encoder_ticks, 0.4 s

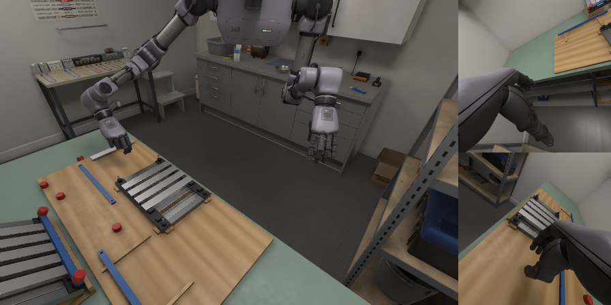R joints -3 48 86 84 -69 -70, 396 -471 86, 0 1 -100, 51 86 1, 33, tips 15 22 124, 23 71 125, 5 71 125, -11 40 66, -27 37 59. L joints -5 -3 131 -2 -89 -2, 410 260 214, 0 0 -100, -100 0 0, 96, tips 15 12 123, 26 -105 124, 5 -106 125, -16 -106 122, -40 -102 103. Torso joints 655. Base. Camera 1054 103 634, -79 -15 -60, -20 98 2
2014,2598,3025,3003,1261,1247,33,15,22,124,23,71,125,5,71,125,-11,40,66,-27,37,59,1992,2009,3541,2020,1032,2023,96,15,12,123,26,-105,124,5,-106,125,-16,-106,122,-40,-102,103,655,0,0,2048

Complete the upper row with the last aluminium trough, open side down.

1969,2701,2903,3166,1276,1081,34,15,23,124,23,71,125,5,70,125,-11,40,66,-27,37,59,1993,2009,3541,2018,1032,2022,96,15,12,123,26,-105,124,5,-106,125,-16,-106,122,-40,-102,103,654,0,0,2048
